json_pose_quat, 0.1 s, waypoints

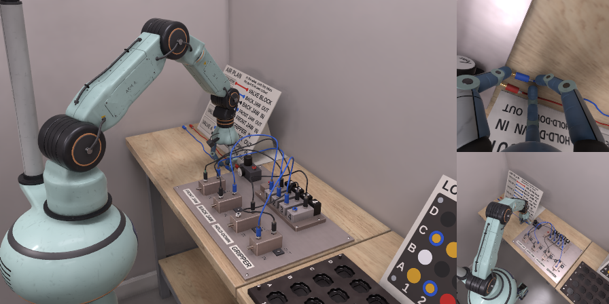R 551 157 12, 0 3 -100, 17 99 3, 33, tips 0 -47 143, 12 7 146, -12 7 146. Camera -279 -1015 755, 53 73 -44, 81 -59 -2
{"arm": {"position": [0.551, 0.157, 0.012], "rotation": [0.000, -0.084, -0.996, -0.016], "gripper": 0.033, "thumb": [0.000, -0.047, 0.143], "index": [0.012, 0.007, 0.146], "middle": [-0.012, 0.007, 0.146]}}

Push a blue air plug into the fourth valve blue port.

{"arm": {"position": [0.551, 0.157, 0.011], "rotation": [-0.001, -0.084, -0.996, -0.004], "gripper": 0.030, "thumb": [0.000, -0.040, 0.148]}}
